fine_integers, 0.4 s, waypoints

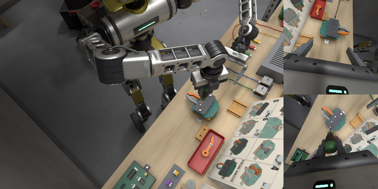R 426 52 237, 2 1 -100, 30 95 1, 29. L 364 225 119, 26 -72 -65, -94 -34 0, 110. Base. Camera 661 -258 881, -49 14 -86, 50 85 -15
42602,5203,23709,4820,30880,134,2908,36387,22454,11913,20351,-14239,9401,11000,0,0,0

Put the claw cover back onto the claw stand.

42704,5375,23709,-10130,29627,221,0,36380,22458,11988,20352,-14239,9403,11000,15,-11,-3
